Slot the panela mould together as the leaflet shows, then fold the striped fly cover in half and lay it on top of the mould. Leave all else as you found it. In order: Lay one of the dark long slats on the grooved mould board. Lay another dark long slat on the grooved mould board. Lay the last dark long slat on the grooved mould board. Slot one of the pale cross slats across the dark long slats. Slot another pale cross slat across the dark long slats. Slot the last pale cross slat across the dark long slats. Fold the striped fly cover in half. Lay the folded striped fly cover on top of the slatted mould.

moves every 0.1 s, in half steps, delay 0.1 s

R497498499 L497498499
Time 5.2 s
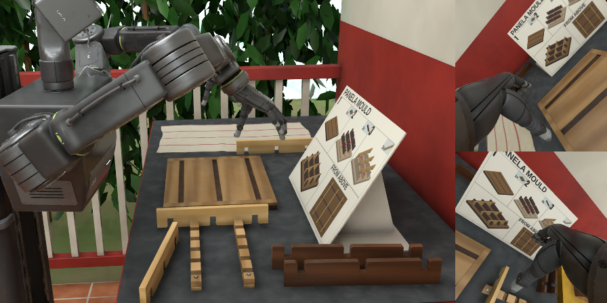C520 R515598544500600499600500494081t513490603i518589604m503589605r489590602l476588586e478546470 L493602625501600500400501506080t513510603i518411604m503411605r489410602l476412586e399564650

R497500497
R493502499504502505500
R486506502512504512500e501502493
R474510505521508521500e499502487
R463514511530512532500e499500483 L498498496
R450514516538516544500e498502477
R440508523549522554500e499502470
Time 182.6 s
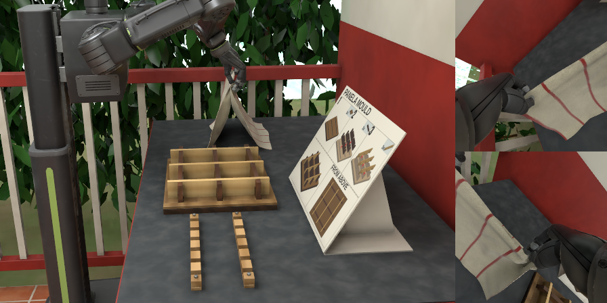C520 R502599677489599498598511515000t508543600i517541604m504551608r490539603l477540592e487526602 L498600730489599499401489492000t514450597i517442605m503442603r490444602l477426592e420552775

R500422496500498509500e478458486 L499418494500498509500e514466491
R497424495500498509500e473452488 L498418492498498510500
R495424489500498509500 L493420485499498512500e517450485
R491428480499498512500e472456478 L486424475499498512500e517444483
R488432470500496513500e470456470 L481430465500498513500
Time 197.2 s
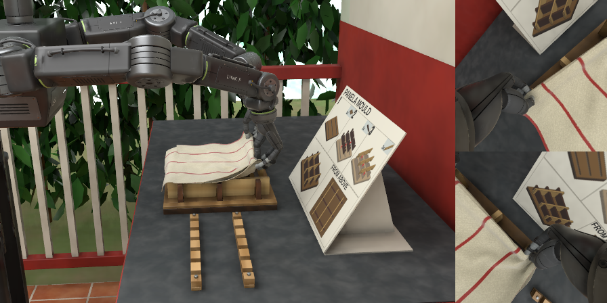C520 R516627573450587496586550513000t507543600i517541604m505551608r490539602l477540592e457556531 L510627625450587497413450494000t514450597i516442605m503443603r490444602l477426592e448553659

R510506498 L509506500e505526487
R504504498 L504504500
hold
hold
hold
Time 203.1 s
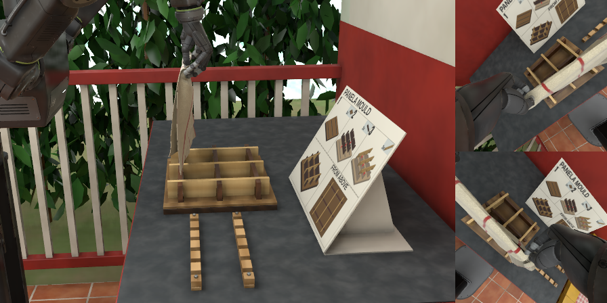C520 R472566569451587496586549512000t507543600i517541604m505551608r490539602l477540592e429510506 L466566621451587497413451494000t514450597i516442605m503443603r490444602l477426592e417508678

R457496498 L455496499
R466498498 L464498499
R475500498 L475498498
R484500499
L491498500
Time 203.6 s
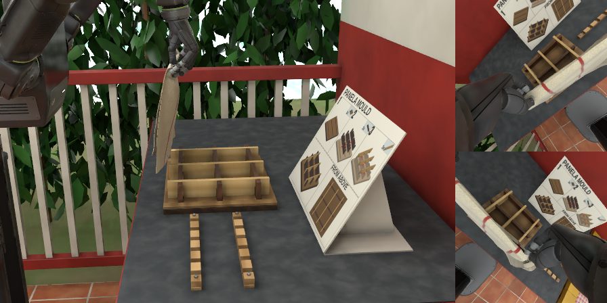C520 R465566569451587496586550512000t507543600i517541604m505551608r490539602l477540592e426509503 L459566621451587497413451494000t514450597i516442605m503443603r490444602l477426592e413506680

R496498500
hold
hold
hold
hold
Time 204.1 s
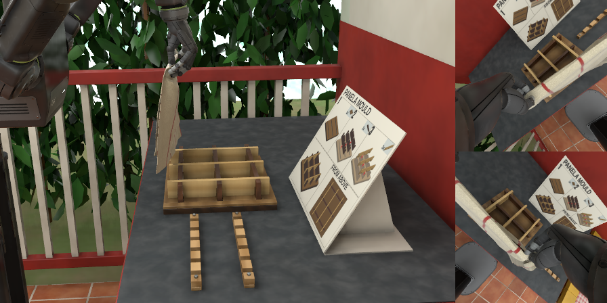C520 R465566569450587496586550512000t507543600i517541604m505551608r490539602l477540592e426509503 L459566621451587497413451494000t514450597i516442605m503443603r490444602l477426592e413506680

hold
hold
hold
hold
hold
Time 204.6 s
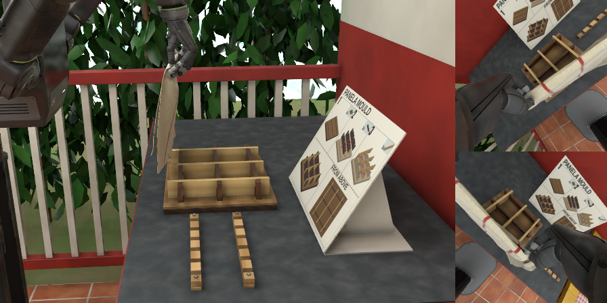C520 R465566569450587496586550512000t507543600i517541604m505551608r490539602l477540592e426509503 L459566621451587497413450494000t514450597i516442605m503443603r490444602l477426592e413506680

hold
hold
hold
hold
hold
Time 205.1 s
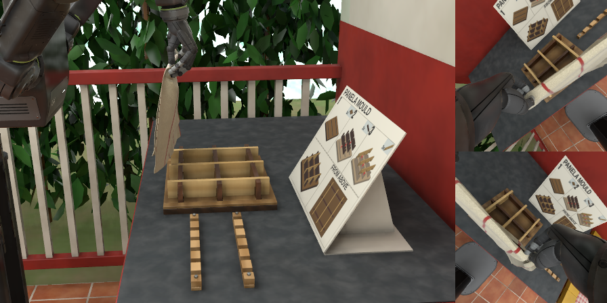C520 R465566569450587496586550512000t507543600i517541604m505551608r490539602l477540592e426509503 L459566621451587497413450494000t514450597i516442605m503443603r490444602l477426592e413506680

hold
hold
hold
hold
hold
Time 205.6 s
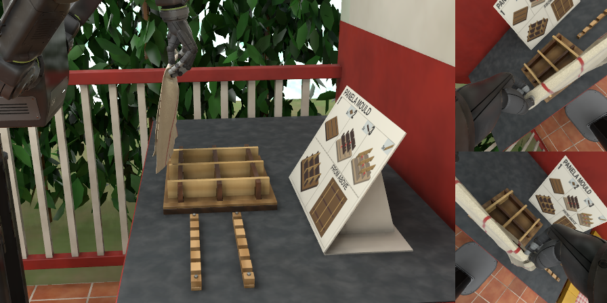C520 R465566569450587496586550512000t507543600i517541604m505551608r490539602l477540592e426509503 L459566621451587497413450494000t514450597i516442605m503443603r490444602l477426592e413506680

hold
R500502500 L498504501
R505506502 L496510502
R510514502 L496518500
R514520502 L496524500
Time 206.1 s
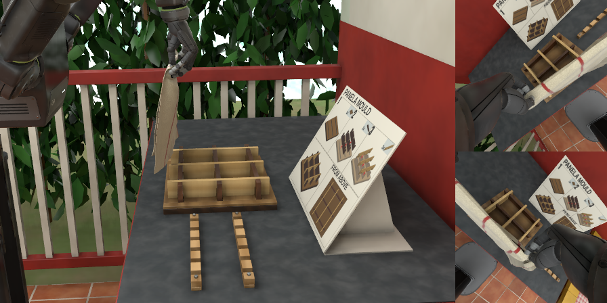C520 R466567569450587496586550512000t507543600i517541604m505551608r490539602l477540592e427509503 L459567621451587497413451494000t514450597i516442605m503443603r490444602l477426592e413507680

R518524501 L497528499
R518528501 L500530500
R518528501 L506530499
R516530501 L512528501
R517528503 L514526502
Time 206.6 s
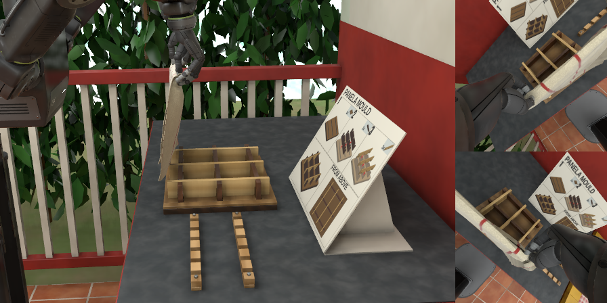C520 R470572570450587496586550512000t507543600i517541604m505551608r490539602l477540592e430511505 L460573621450587497413450494000t514450597i516442605m503443603r490444602l477426592e415509681

R517526503e515508513 L514526502
R517526503 L516526501
R516526501 L518524501
R515524500 L518520501
R514520498 L516516501e513504490
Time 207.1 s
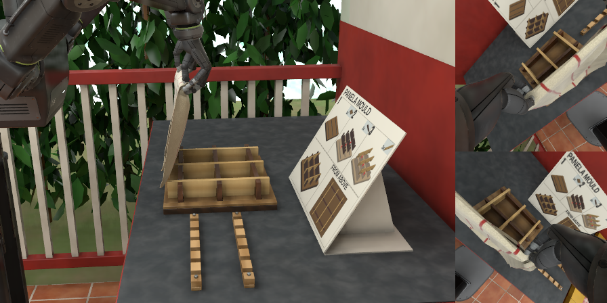C520 R474578570450587496586550513000t507543600i517541604m505551608r490539602l477540592e433513506 L464578621450587497413450494000t514450597i516442605m503443603r490444602l477426592e419511680

R511516499 L513512500
R509512500 L509510500
L504506500
hold
hold
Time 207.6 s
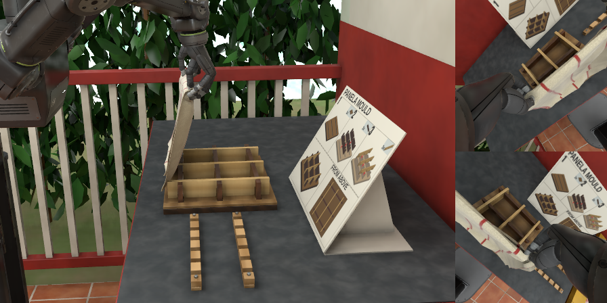C520 R475580570450587496586550512000t507543600i517541604m505551608r490539602l477540592e434514507 L466580621451587497413450494000t514450597i516442605m503443603r490444602l477426592e420511679

hold
R502498499 L503500501
R506500499 L509498500
R513500500 L516498501
R521500501 L523498502
R525500502 L526498503
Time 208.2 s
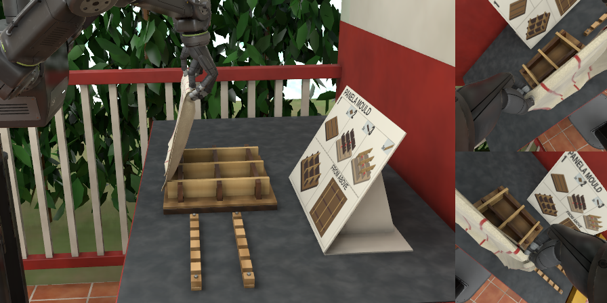C520 R477580570450587496586550513000t507543600i517541604m505551608r490539602l477540592e435515508 L468580622450587497413450494000t514450597i516442605m503443603r490444602l477426592e421512678

R525502502 L526498503
R523502502 L523498502
R521502501 L522498501
R516500501 L518500501
R511498499 L513500500
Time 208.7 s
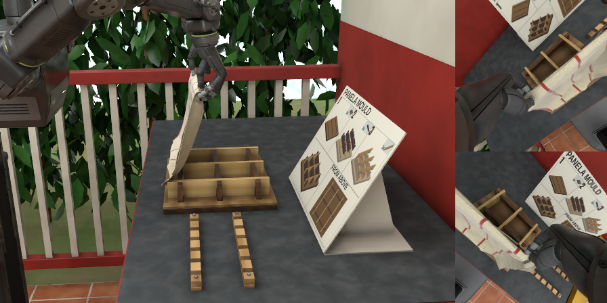C520 R482581570450587496586550512000t507543600i517541604m505551608r490539602l477540592e437517510 L473580622450587497413450494000t514450597i516442605m503443603r490444602l477426592e424513676

R506498499
hold
hold
hold
hold
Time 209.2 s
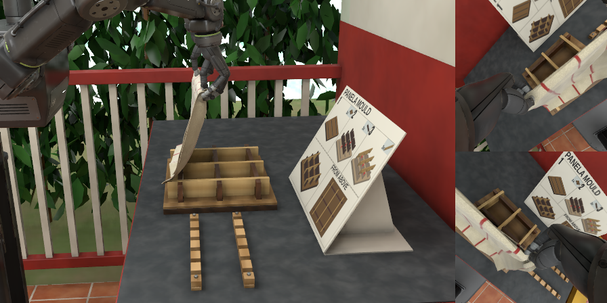C520 R483581570450587496586550512000t507543600i517541604m505551608r490539602l477540592e438517510 L474580622451587497413450494000t514450597i516442605m503443603r490444602l477426592e424514676

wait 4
R502500499 L496498500
R506500499 L494498501
R511502499e508502512 L487498500
R513502500 L484498499
R503502501 L479498499
R488502499 L479498499
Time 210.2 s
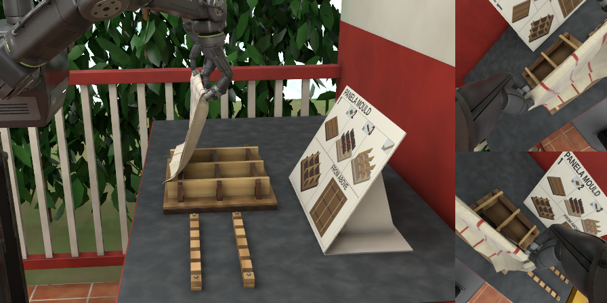C520 R486581570450587496586550512000t507543600i517541604m505551608r490539602l477540592e439517511 L472580622451587497413451494000t514450597i516442605m503443603r490444602l477426592e423513677

R475502498 L479498499
R471500498 L479498499
R471500498 L479498499
R471500498 L479498499
R473500499 L479498499
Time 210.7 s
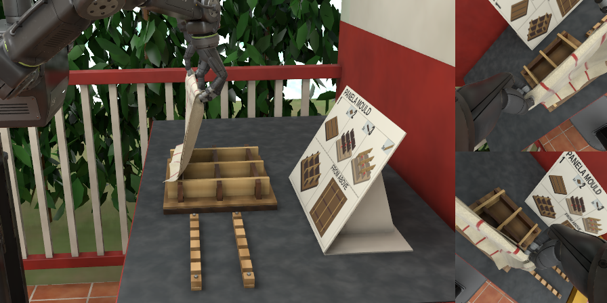C520 R481581570451587496586550512000t507543600i517541604m505551608r490539602l477540592e437516509 L469580622451587497413451494000t514450597i516442605m503443603r490444602l477426592e422512678

R471498500 L479498499e491492500
R471498498 L479498499
R471498498 L479498499
R470500496 L479496499
R470500496e489490494 L479498499
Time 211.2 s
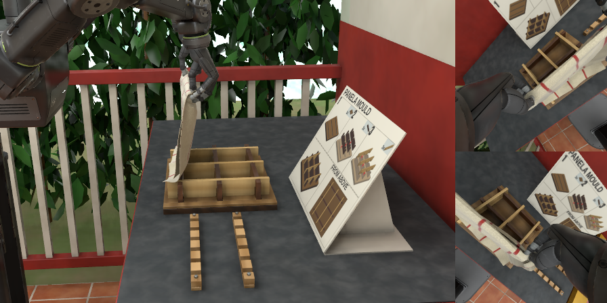C520 R476581570451587496586549512000t507543600i517541604m505551608r490539602l477540592e435515507 L465579621451587497413451494000t514450597i516442605m503443603r490444602l477426592e420511679

R472498497 L482498499
R474498497 L484498499
R479498499 L487498500
R484498499 L488498499
R488498499
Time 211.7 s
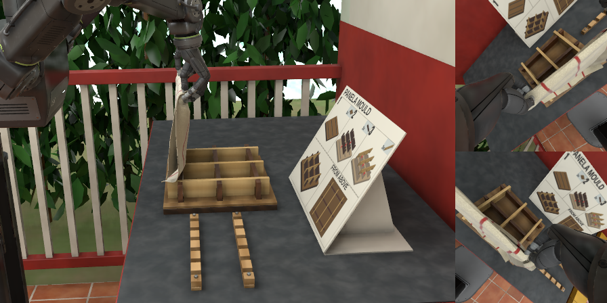C520 R471581570451587496586550512000t507543600i517541604m505551608r490539602l477540592e433513506 L463579621451587497413451494000t514450597i516442605m503443603r490444602l477426592e418510680

hold
hold
hold
hold
hold
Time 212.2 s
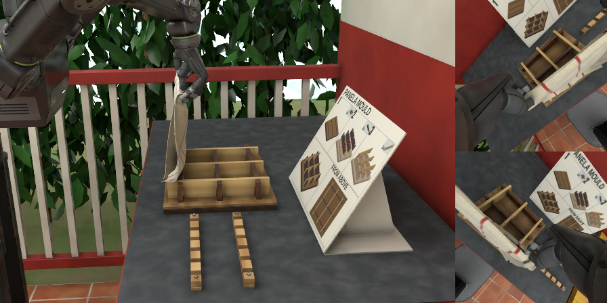C520 R471581570450587496586550512000t507543600i517541604m505551608r490539602l477540592e432513505 L462579621451587497413451494000t514450597i516442605m503443603r490444602l477426592e418510680

hold
hold
hold
hold
hold
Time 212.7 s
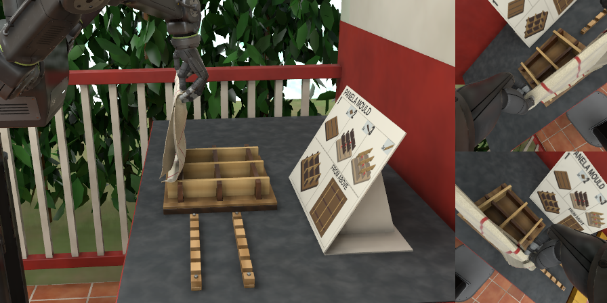C520 R471581570450587496586550512000t507543600i517541604m505551608r490539602l477540592e432513505 L462579621451587497413450494000t514450597i516442605m503443603r490444602l477426592e418510680

hold
hold
hold
hold
hold
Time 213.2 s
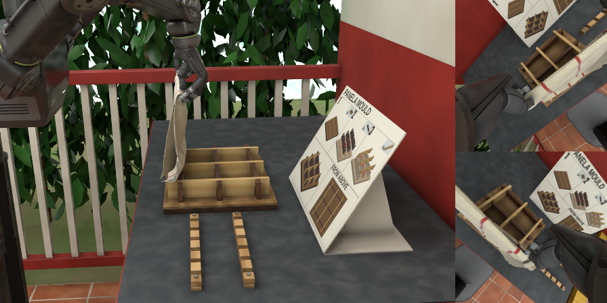C520 R471581570450587496586550512000t507543600i517541604m505551608r490539602l477540592e432513505 L462579621451587497413450494000t514450597i516442605m503443603r490444602l477426592e418510680

R496498500 L496496502
R492496502 L492494502
R486496502 L486492502
R481496502 L481494502
R481500502 L480498500
R485504500 L482504499
R493510499499500498500 L489510501501500497500
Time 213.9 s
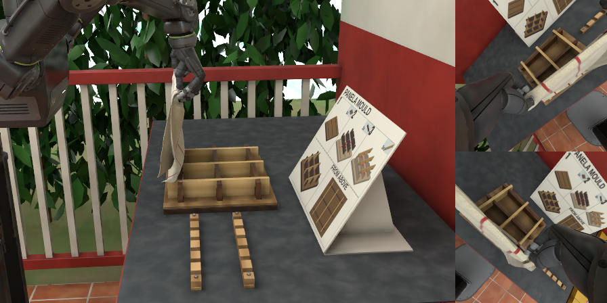C520 R468581570450587496586550512000t507543600i517541604m505551608r490539602l477540592e431513505 L460578621451587497413451494000t514450597i516442605m503443603r490444602l477426592e417510681

R500514500500500496500 L497516499500500496500
R504516500499500494500 L503520501501500493500
R506516499501500493500 L507520501501500493500
R509516500501500493500 L509518500501500493500
R509516500e511512499 L511518499499500494500
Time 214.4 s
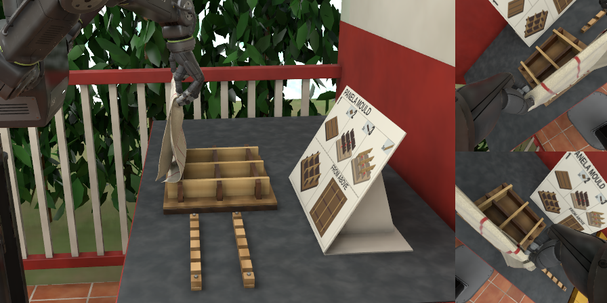C520 R469584570453588496587547513000t507543600i517541604m505551608r490539602l477540592e432513505 L460582622454589497412454494000t514450597i516442605m503443603r490444602l477426592e417510681

R511514499499500494500e514518498 L513516500499500494500
R512514501499500494500 L516516501499500494500
R513512500 L516514501e516516501
R513512500502500495500 L516514501502500495500
R513510500502500495500 L517512503502498495500e517520503
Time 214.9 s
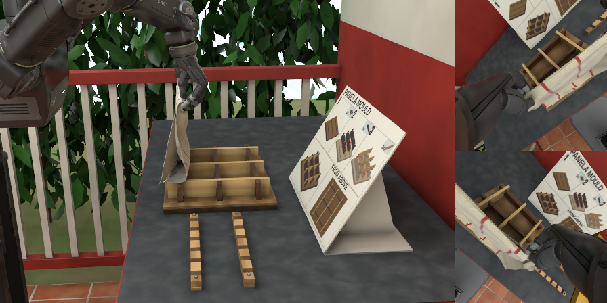C520 R472587570456590496589544512000t507543600i517541604m505551608r490539602l477540592e434516505 L464585622457590497410457494000t514450597i516442605m503443603r490444602l477426592e419512681

R516510501 L520510504
R514508502500500496500 L519508502500500496500
R512506503500500496500 L516506501500500496500
R510504502 L512504501
R506502499 L509502500
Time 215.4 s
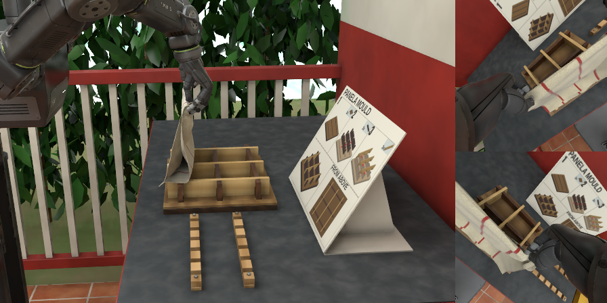C520 R475589571459591496590541513000t507543600i517541604m505551608r490539602l477540592e435517505 L468587622459591498409459493000t514450597i516442605m503443603r490444602l477426592e422514681

hold
hold
hold
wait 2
R503504501e508510498 L503504501
R509510500499500498500 L509510500499500498500
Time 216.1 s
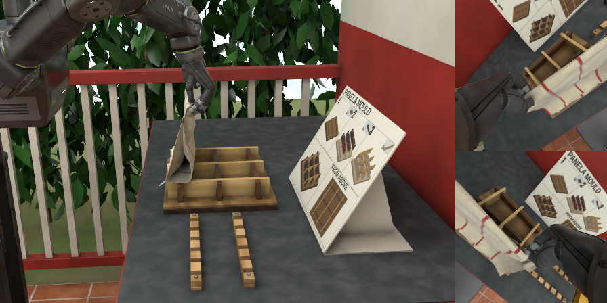C520 R476589570459591496590541513000t507543600i517541604m505551608r490539602l477540592e436517505 L469588622460592498409460493000t514450597i516442605m503443603r490444602l477426592e422515680

R515518500e521530497 L516518501e518520501
R521524501501500497500 L522526501e526532503
R522528501501500497500 L527530501500500496500
R525530502500500496500 L529532502
R525530502 L529532502500500496500
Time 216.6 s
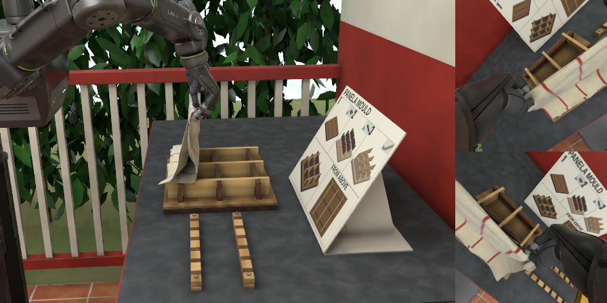C520 R480594571460592496591540513000t507543600i517541604m505551608r490539602l477540592e439522505 L474593622461592498408461493000t514450597i516442605m503443603r490444602l477426592e426519680

R527530501500500496500 L529530502500500496500
R527530501500500496500 L530532499
R529532502500500496500 L530532499500500496500e525532493
R529532502500500496500 L529532502500500496500e526542499
R527532501500500496500 L528532503500500496500
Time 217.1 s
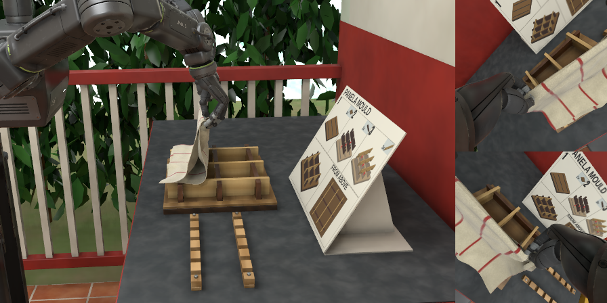C520 R485600571463593496592538513000t507543600i517541604m505551608r490539602l477540592e443526508 L479598622463593498407463493000t514450597i516442605m503443603r490444602l477426592e430524679

R525530502e519530507 L529532504500500496500
R524530500500500496500e521538501 L527532505500500496500
R524530500502500495500 L526532503500500496500
R524532500 L528532503500500496500
R525532502502500495500 L528534503500500496500
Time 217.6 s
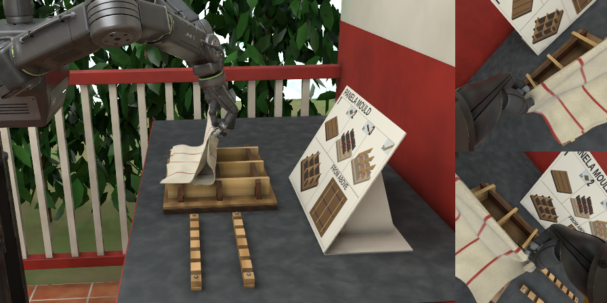C520 R491606571465594496593535513000t507543600i517541604m505551608r490539602l477540592e446532509 L485605623465594498407465493000t514450597i516442605m503443603r490444602l477426592e434529678

R523532502500500496500 L528534503500500496500
R523532502 L529534504500500496500
R523532502500500496500 L529534504500500496500
R525532502500500496500 L530534504500500496500e518536492
R525532502500500496500 L528534503501500493500e518544496
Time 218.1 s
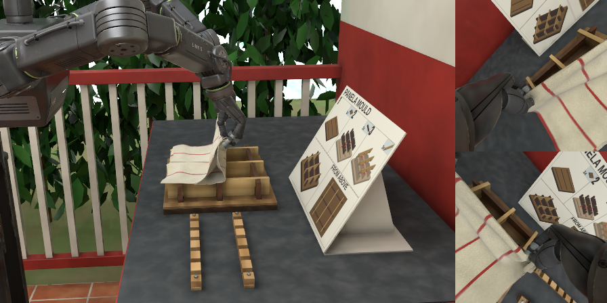C520 R496612572467594497593533513000t507543600i517541604m505551608r490539602l477540592e449536511 L491612624467594498406467494000t514450597i516442605m503443603r490444602l477426592e437534676

R526532499500500496500 L528532503
R527530501502500495500 L529532502
R527530501501500493500 L529532500499500494500
R526528503 L529532500
R523526502499500494500 L525528502499500494500
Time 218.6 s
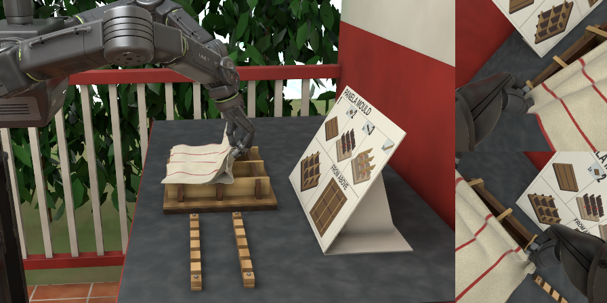C520 R503619572470595497594530514000t507543600i517541604m505551608r490539602l477540592e451541514 L498619624470596498405470493000t514450597i516442605m503443603r490444602l477426592e440541675

R521522503 L521524503
R516518501500500496500e510528507 L517520503500498496500
R513512500 L512514501
L507508501
L503504501501500497500
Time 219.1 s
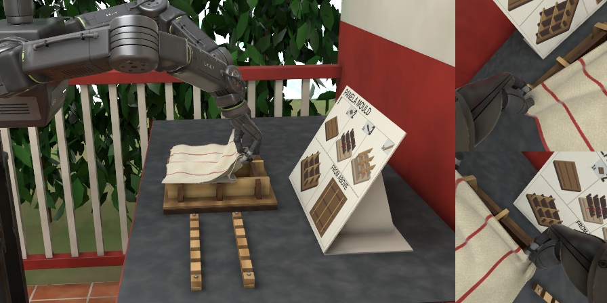C520 R506623572472596497595528514000t507543600i517541604m505551608r490539602l477540592e452545515 L502623624473596498404473493000t514450597i516442605m503443603r490444602l477426592e442544673

L498500501
hold
hold
hold
R493494499500500496500 L496494500500500496500
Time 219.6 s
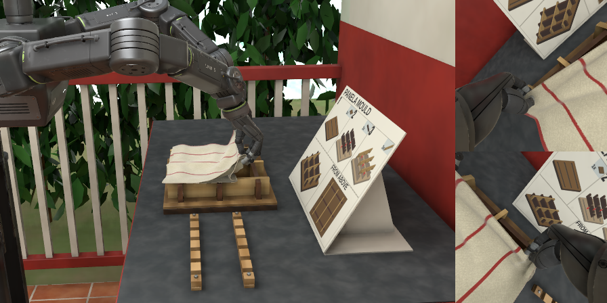C520 R507623572472596497595528514000t507543600i517541604m505551608r490539602l477540592e452545515 L502623624473596498404473493000t514450597i516442605m503443603r490444602l477426592e442544673

R488488499500500491500 L491488500501500493500
R482480499501500484500 L485482500502500486500
R478474499501500479500 L480476500502500481500e485488520
R475472498502500477500 L478474501502500477500
R477472498502500477500e487490471 L478476501502500475500e483498530
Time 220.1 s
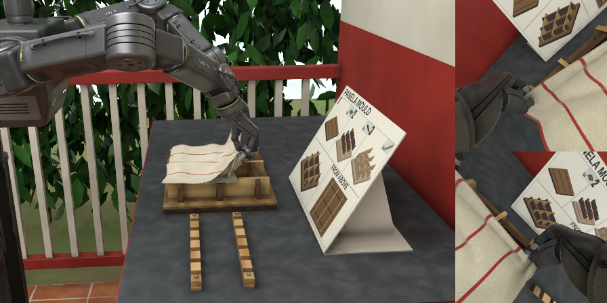C520 R504620572482598498597518514000t507543600i517541604m505551608r490539602l477540592e450541512 L500621624482598499402482493000t514450597i517442605m503443603r490444602l477426592e440541676

R479476499502500475500 L482480499502500475500
R484480499502500475500e491506471 L484484499502500475500
R486486498502500475500 L488490499502500475500
R488488499502500475500 L491494500502500475500
R490490498502500475500 L491498500502500475500
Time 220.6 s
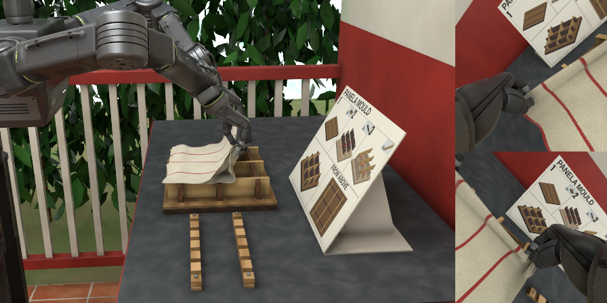C520 R502616572500600499599500514000t507543600i517541604m505551608r490539602l477540592e448541506 L498618624501600501400501493000t514450597i517442605m503443603r490444602l477426592e437541680

R491492500502500475500 L491498500502500475500
R494494501502500477500 L491498500502500475500
R494496501502500477500 L493498499502500475500e498508505
R497500499502500475500 L496502500502500475500
R498504501502500475500e503518497 L497504499502500475500
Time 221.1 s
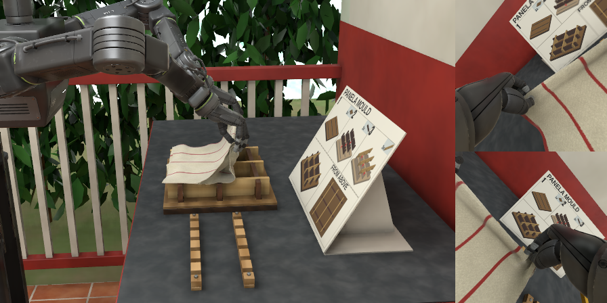C520 R501615572515599500598485514000t507544600i517541604m505551608r490539602l477540592e447543503 L498618624516599502402516493000t514450597i517442605m503443603r490444602l477426592e437542682

R503514501503500474500 L503512501502500475500
R507522501503500474500 L506520499502500475500
R512532501503500474500 L512530501502500475500
R517538499502500475500 L517536499500500476500e511556499
R520542500501500478500 L522538499501500478500e511566499
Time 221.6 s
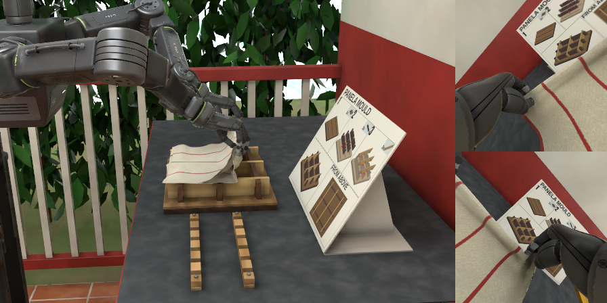C520 R504621572533594501594467513000t507544599i517541604m505551608r490539602l477540592e449550503 L501622624534594503406534493000t514450597i517442605m503443603r490444602l477426592e438549682

R522540501501500482500 L524538500501500482500
R521534503500500487500 L521532501502500486500
R517528503502500490500 L516526501499500489500
R510516502 L510516502
hold
